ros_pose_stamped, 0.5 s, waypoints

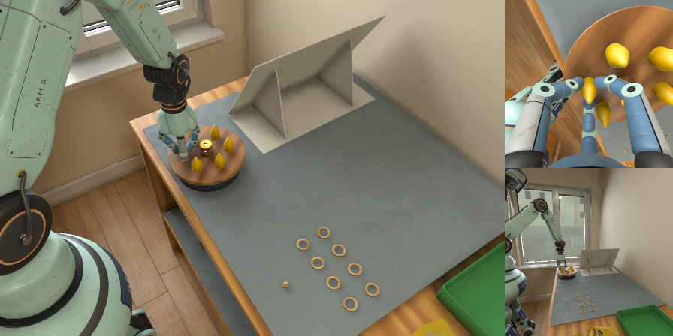R 359 241 83, 0 0 -100, 68 -73 0, 17, tips 0 -16 146, 15 8 146, -15 9 146. Base. Camera 144 -459 844, 33 56 -76, 85 -52 -1
pose: {position: {x: 0.3590, y: 0.2413, z: 0.0825}, orientation: {x: -0.931, y: -0.366, z: 0.002, w: 0.002}}
gripper: {position: 0.0173}
thumb: {thumb_x: 0.0000, thumb_y: -0.0157, thumb_z: 0.1459}
index: {index_x: 0.0146, index_y: 0.0083, index_z: 0.1460}
middle: {middle_x: -0.0151, middle_y: 0.0088, middle_z: 0.1458}
base: {forward: 0.0000, left: 0.0000, turn_left: 0.000}

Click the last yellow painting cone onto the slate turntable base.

pose: {position: {x: 0.3658, y: 0.2412, z: 0.1202}, orientation: {x: -0.926, y: -0.378, z: -0.001, w: 0.003}}
gripper: {position: 0.0276}
thumb: {thumb_x: 0.0000, thumb_y: -0.0225, thumb_z: 0.1462}
index: {index_x: 0.0199, index_y: 0.0116, index_z: 0.1465}
middle: {middle_x: -0.0210, middle_y: 0.0119, middle_z: 0.1463}
